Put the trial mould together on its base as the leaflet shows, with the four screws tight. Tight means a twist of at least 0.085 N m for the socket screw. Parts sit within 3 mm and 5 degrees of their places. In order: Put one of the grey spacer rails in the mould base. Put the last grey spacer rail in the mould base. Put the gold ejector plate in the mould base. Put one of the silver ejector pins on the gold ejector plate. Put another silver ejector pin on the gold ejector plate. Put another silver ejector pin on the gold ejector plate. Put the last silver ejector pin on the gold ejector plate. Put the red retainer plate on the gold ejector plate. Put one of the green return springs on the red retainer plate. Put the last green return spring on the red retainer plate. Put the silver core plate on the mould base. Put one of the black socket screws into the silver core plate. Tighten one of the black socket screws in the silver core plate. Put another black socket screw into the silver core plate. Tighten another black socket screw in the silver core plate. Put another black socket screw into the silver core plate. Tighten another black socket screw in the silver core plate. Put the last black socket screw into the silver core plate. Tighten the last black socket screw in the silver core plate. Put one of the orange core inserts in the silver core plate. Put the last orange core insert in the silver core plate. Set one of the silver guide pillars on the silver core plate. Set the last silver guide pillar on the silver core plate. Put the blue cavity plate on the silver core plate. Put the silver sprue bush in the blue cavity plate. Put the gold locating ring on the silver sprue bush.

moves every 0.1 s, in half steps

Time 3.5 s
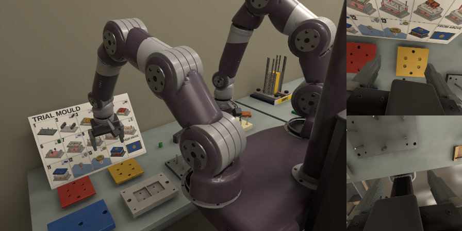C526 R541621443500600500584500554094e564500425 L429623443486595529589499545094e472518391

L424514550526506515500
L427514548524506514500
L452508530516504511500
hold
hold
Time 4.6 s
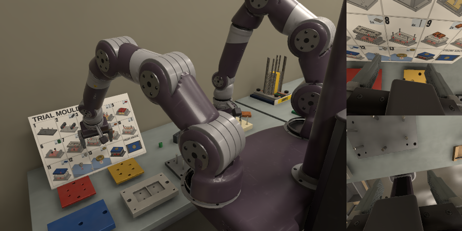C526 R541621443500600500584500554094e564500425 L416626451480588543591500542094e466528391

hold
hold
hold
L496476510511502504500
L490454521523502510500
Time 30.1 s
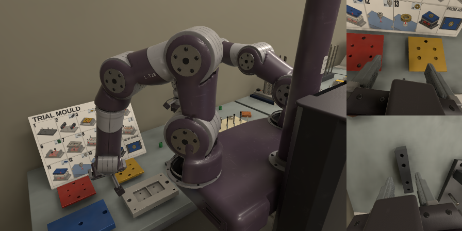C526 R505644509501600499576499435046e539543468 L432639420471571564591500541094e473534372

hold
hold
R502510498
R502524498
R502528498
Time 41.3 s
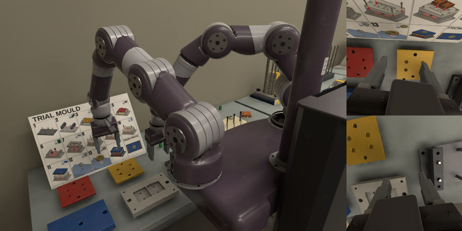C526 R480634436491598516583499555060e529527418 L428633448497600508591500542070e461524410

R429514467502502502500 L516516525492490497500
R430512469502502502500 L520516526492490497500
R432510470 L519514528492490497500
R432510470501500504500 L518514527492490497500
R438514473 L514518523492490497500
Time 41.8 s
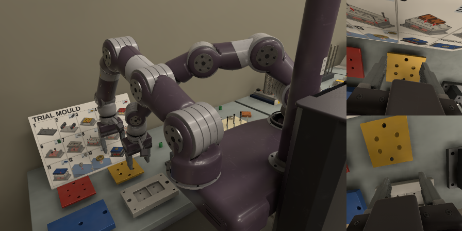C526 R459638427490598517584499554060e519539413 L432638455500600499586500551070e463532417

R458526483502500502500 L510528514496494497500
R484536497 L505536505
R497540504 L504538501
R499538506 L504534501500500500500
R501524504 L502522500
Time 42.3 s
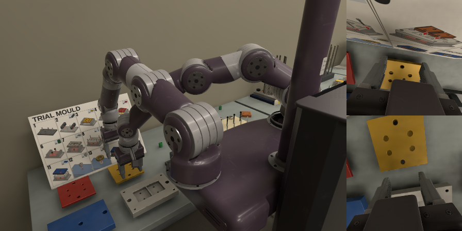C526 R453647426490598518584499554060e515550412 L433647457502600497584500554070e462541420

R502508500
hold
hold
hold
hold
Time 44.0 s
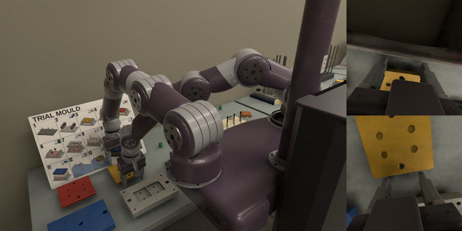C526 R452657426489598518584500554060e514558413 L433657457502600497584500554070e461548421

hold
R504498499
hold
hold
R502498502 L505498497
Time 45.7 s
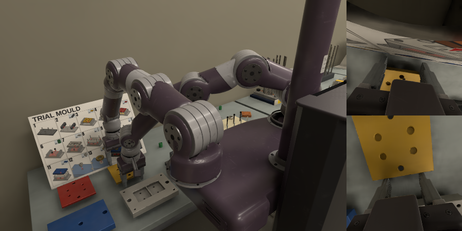C526 R452658427489598517584500554060e514559414 L433656457501600498584500554070e461547421

R492490511503500505500 L516506480491500494500
R490488510 L516504480
R490486512 L516502480
R490484510 L516498480
R490484510505500507500 L516498480
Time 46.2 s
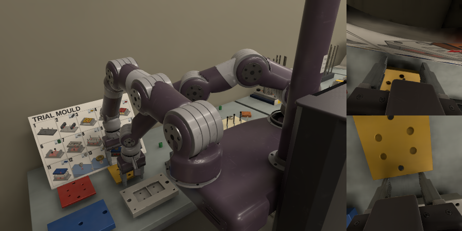C526 R452657427489598517584500554060e514558414 L433656457502600497584500554070e461547421

hold
hold
hold
R490492512 L515506482
R490496512 L515510482
R490498512 L516514480
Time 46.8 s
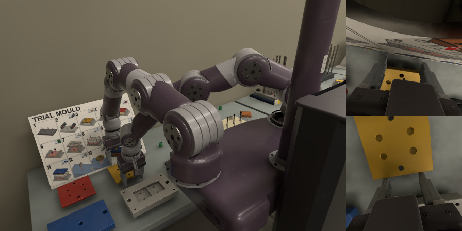C526 R452657427489598517584500554060e514558414 L433656457502600497584500554070e461547421

R490500510 L516518480
R490500510 L516518480
R492502511 L516518478
hold
R494502513
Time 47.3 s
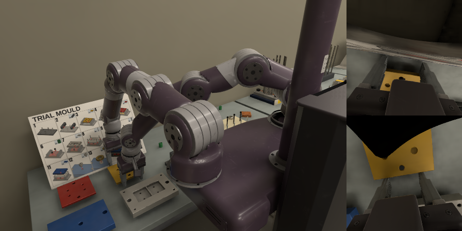C526 R452657427487598517584501554060e514559413 L433658457501600498584500554070e461549421

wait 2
R496500510504500501500 L513506482493500495500
R499500508 L511504486495500495500
R501500504502500500500 L508502489496500497500
R504500503 L507498493
R506498499502500498500 L505496497498500500500
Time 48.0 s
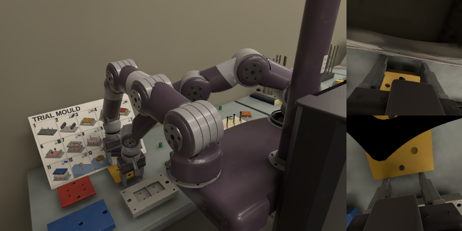C526 R452657427488598517584501554060e514558413 L433658457502600498584500554070e460548421

R507498497 L500494500
L500494502
hold
R502498498
hold
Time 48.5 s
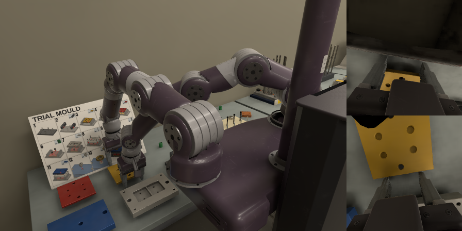C526 R453657426489598518584500554060e514558413 L433657457502600497584500554070e460549421

hold
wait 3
R504494499500500500476 L502494498500500500475
R505480497 L504482499
R507466493 L505466497
R508458491 L505458497
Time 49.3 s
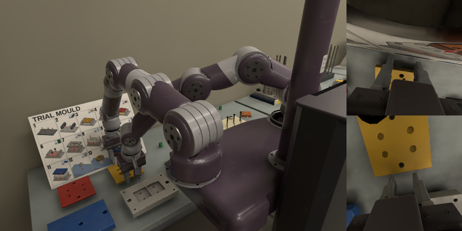C526 R453654426489598518584500554036e515555413 L433654457502600497584500554045e461546421

R508458489500496500500 L503458496500502500500
R510470488503484496500 L502470488502512500500
R515482486505472495500 L504484478502524500500
R515488484507464493500 L504490474500530500500
R515490484507462493500 L504490476500530502500
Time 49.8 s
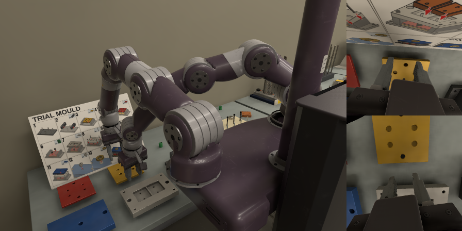C526 R455647423488598519576497565036e517547410 L433648454502600498590499544045e461538419

R517490485507462493500 L504488474502530502500
R515488484507464495500 L504488474502530500500
R515490484509462494500 L504488474500532500500
R515490484509464494500 L504488474500530500500
R515488484507462493500 L503488474502530500500
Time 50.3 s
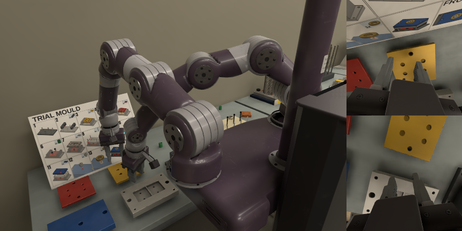C526 R459645418487597522545486588036e519543407 L434645447500600499599500514045e461532415

R515490484507462493500 L503488472502530500500
R517490485507464493500 L505488472500530500500
R515492484507464495500 L505488472500530500500
R502494486509462495500 L507494473499532496500
R490498488509462494500 L507498473495532491500
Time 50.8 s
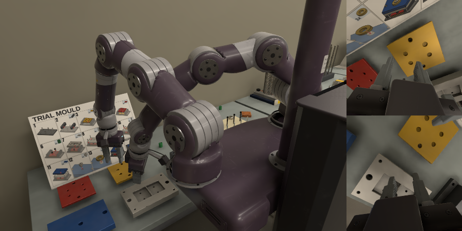C526 R461643414484596523512478597036e521539404 L434643440501600500599499486045e460527412

R484498489509462494500 L507500473494532489500
R484500489511464494500 L505500472494532489500
R484498489511464496500 L507500473494532489500
R504498499500500500500 L504498499500500500500
L502496511
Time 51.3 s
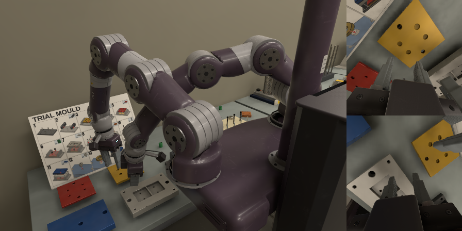C526 R458644413483595526487472595036e519541403 L435644434508600495593490465045e457528410

R506494503
hold
hold
hold
hold
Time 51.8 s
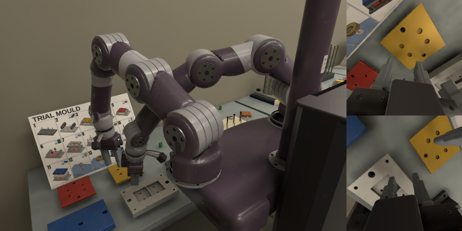C526 R458643413483595525491473596036e519541403 L435643435507600496595492468045e458528410

hold
Le500502500
Le500502500
Le500502500
Le500502500
Le500502500
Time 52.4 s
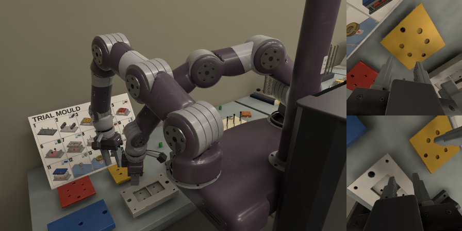C526 R458643413483595525491473596036e519541403 L435643435507600496595492469045e458528410

Le500502500
Le498502500
Le498502500
Le498502500
hold
B502501494
B507503479
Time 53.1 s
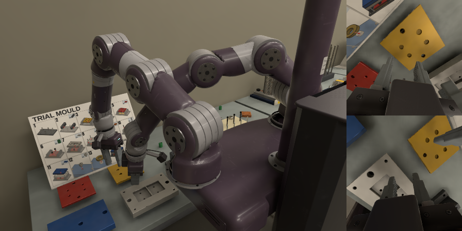C526 R459643414483595526493473596036e519541403 L435643437507600496594492467045e458528411

B512505461
B515506452
Le500500500 B515506453
Le500500500 B511504465
Le498500500
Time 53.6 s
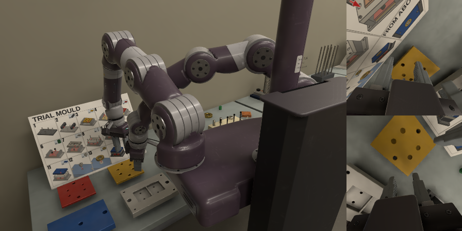C526 R460643434487595527507473596036e519541413 L440644459507600494588491454045e459528429

Le498502500
hold
Le498504502
Le498504502
Le500504502
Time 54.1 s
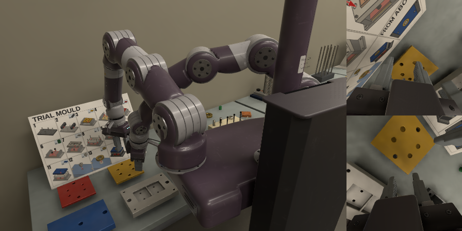C526 R460643433487595528506473596036e519541413 L440643458507600495588492454045e459528430

Le500502500
Le500500500
Le498502500
Le498502500
hold
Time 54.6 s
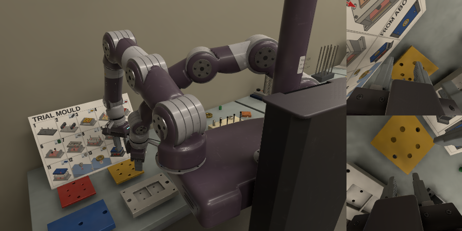C526 R460643433487595528506473596036e519541413 L440643458507600495588492454045e459528430

R502498500
hold
hold
hold
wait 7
Re506510501 Le500502502
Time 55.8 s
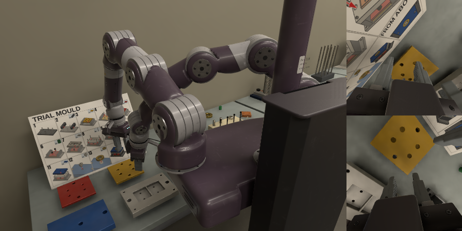C526 R460643433487595528506473596036e519541413 L440643458507600495588492454045e459528430

Re512518500 Le500502502
Re516522499 Le498500500
Re514522500 Le496502499
hold
hold
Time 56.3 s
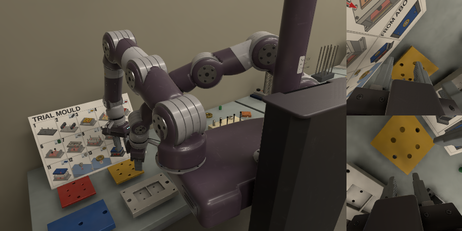C526 R460643433487595528506473596036e522545413 L440643458507600495588492454045e459528430

hold
L503498496500502500500
L501500494496512497500
L496504487493528493500
L494508479490544488500
L491510468486552485500
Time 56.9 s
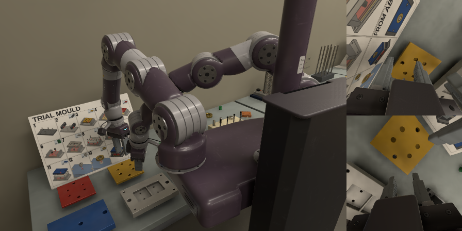C526 R460643433487595528506473596036e522545413 L439644456510599489578485439045e457531430

L494508466487552483500
L497504469490544486500
L500502478494530491500
L500500488
hold
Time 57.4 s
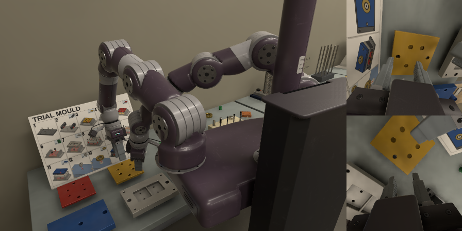C526 R460643433487595528506473596036e522545413 L438646449515596477552473419045e455535430

L502498498500500500500
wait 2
R502500498
Re496500501 Le497500504
Re494496501 Le495498505
Re494494501 Le495496507
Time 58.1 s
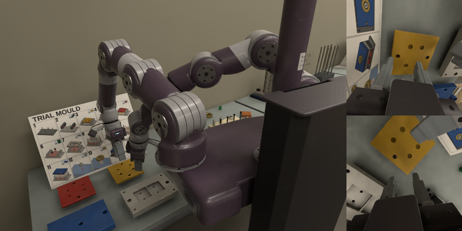C526 R460643433487595528506473596036e522544413 L438646449515596477552472419045e454534431

Re494494501 Le495498507
R502496500e496494501 Le495496505
hold
hold
hold
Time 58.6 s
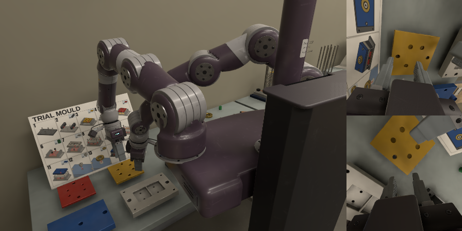C526 R460643433487595528506473596036e521543413 L438646449515596477552472419045e454534432

hold
hold
R497504495502488498500 L502500498
R491510494507474495500 L502504498
R489514494509468494500 L502508500
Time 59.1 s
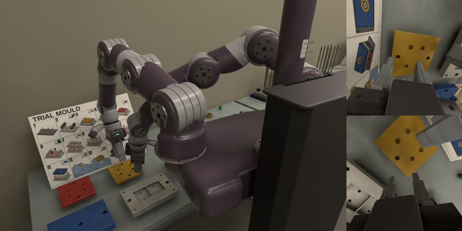C526 R459645432486595529494470595036e520545412 L438647449515596477552472419045e453534432

R489514496507468495500 L502508500
R489516496507468495500 L502508500
R489514496507468495500 L502508500
R490512496509468495500 L502508500
R489510496509468495500 L502506500
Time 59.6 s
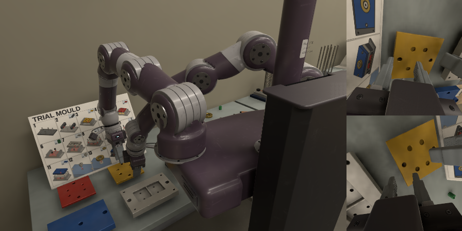C526 R455649431482593531465465587036e518549411 L437650450515596477552472419045e453537432

R489512494507468495500 L502506498
R487512494507470495500 L502506498
R486512498505482497500 L502508500
R483508503 L504508501
R484506507 L502506500
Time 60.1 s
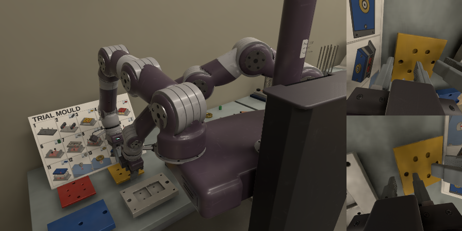C526 R450652431480593531450463578036e516554411 L438652450515596477552472419045e453539433

R486506508 L502504500
R493502503 L502502500
R498498500
R502498498
R504498499500498500500
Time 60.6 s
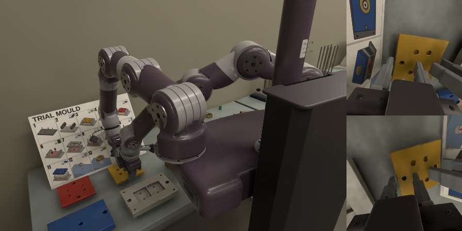C526 R449653432480593531450463578036e515557411 L437653450515596477552472419045e453540433

L502498498
R502498500
hold
R502500500
R502506500 L502504498
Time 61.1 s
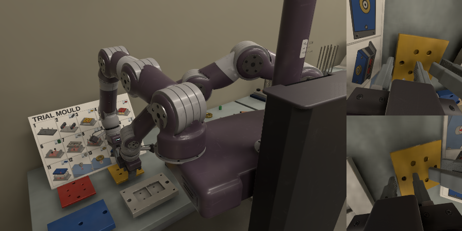C526 R449654432480593531450463578036e515557412 L437653450515596477552472419045e453540433

R502512502 L504512499
R502512502 L505512497
R500508502 L505508497
hold
L502500498
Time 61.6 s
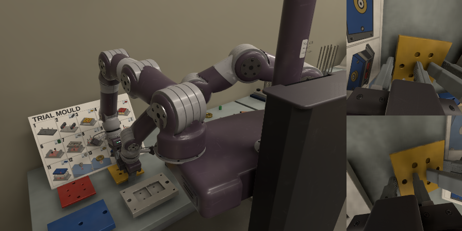C526 R448656433480593531450463578036e515560412 L438656449515596477552472419045e453542433

hold
hold
R502498502502502502500 L505498497
R499496504 L505500493498500500500
R497494506 L508500491
R497492506502500502500 L508500489496500499500
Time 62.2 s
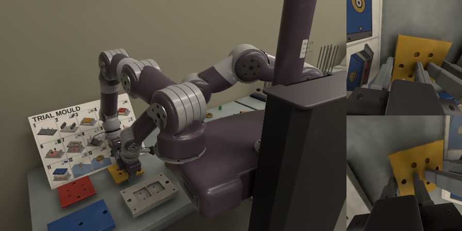C526 R448656433480593531450463578037e515560412 L438656449515596477552473419046e453542433

R497490506 L508496489
R497486506 L510492490496500497500
R497484506 L510490490
R497484506 L508490487
L508494487
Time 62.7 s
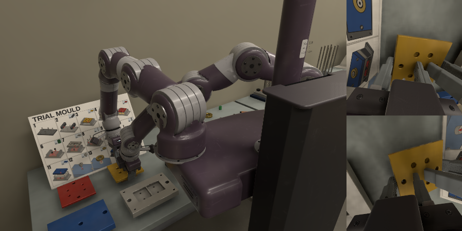C526 R448654433480593531450463578037e515558412 L438655449515596477552472419046e453541433

R499492506
hold
hold
R501492506 L514496490
R507490507 L518494491
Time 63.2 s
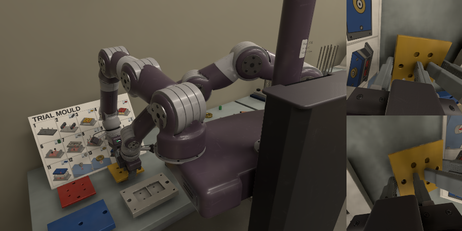C526 R448654433480593531450463578037e515557412 L438654449515596477552472419046e453540433

R513490508 L524496492
R521492510 L531498495
R527488511 L537494496
R532484514 L541488497
R536478512 L547482498
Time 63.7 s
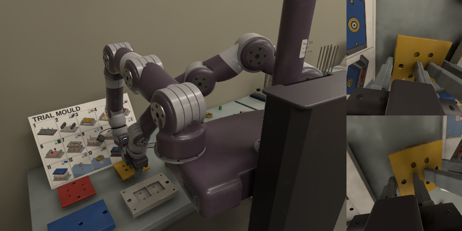C526 R455652435479593531450462578037e518552413 L445652451515596477552472419046e456538435

R539474511 L551478499
R541470511 L551474497
R540470513 L551472499
R540470513 L549472498
R541470511 L551472497
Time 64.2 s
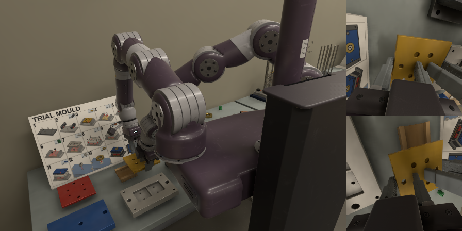C526 R466646437479593531450462578037e524541414 L456646453515596477552472419046e464530437

R540470513 L551472497
R540472513 L551474499
R538474513 L547480498
R534478512 L543484497
R526486513 L535490496
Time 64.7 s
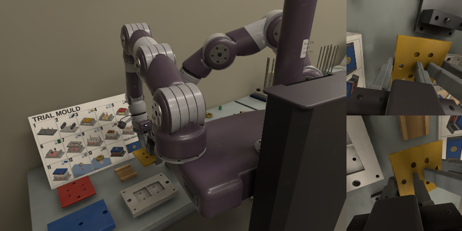C526 R477640439479593531450462578037e531533415 L467641455515596477552472419046e471524438

R520492512 L530496493
R513494508 L522498492
R507494507 L516498491
hold
L510500488
hold
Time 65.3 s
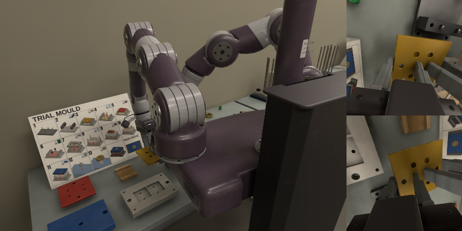C526 R480640440479593531450463578037e533531416 L469640455515596477552472419046e473524439

hold
R501496506 L512498490
R507496507 L516498491
R513494508 L524500492
R521494508 L532500493
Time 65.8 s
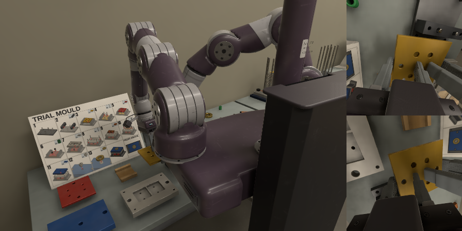C526 R482640440479593531450463578037e535531416 L472641456515596477552472419046e475524439

R527494511 L538498494
R530494513 L541496495
R534494514 L545496496
R538496513 L547498496
R540496513 L549500496
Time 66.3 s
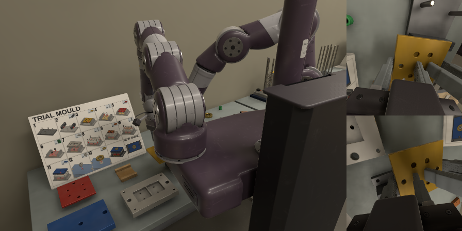C526 R492640442479593531450463578037e541529417 L481640458515596477552472419046e481523441

R540498515 L549500498
R538496515e519492505 L547500498e515502505
R538496515 L547500496
R534496512e517490505 L547500498e519504505
R532496512 L545500498496502499500
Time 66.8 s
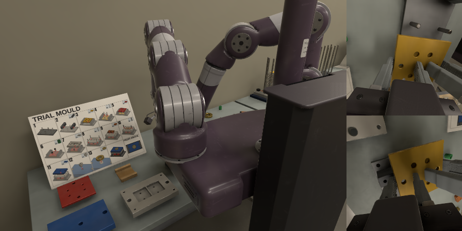C526 R502640444479593531450463578037e547526418 L492640460515596477552472419046e488523443

R532494512e516492503 L541500497e517506505
R533492510504500501500 L541498497
R529494509 L538498494
R525496510 L533500496
R523496510 L532500493
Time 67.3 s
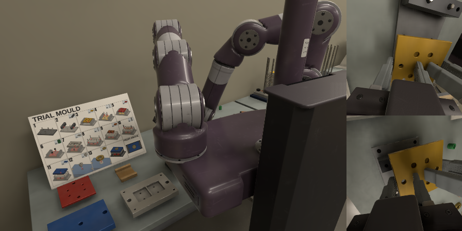C526 R511640446479593531450463578037e552525419 L501640462515596477552472419046e494523443

R522494512504502501500 L532500493
R522494512 L532500493
R521496510 L530500493496500499500
R519496509 L528500493
R516496511 L528500493
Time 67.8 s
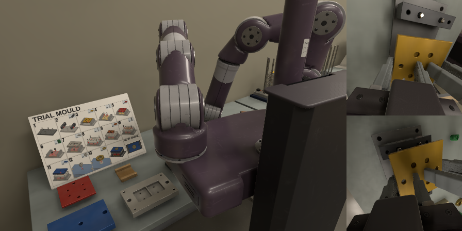C526 R517640447480593531450463578037e555523420 L507641463514596477552473419046e499524444

R514494511 L524500492
R512494510 L522500492
R510498510 L520504491
R506504509 L518508491
R501508508 L512512490
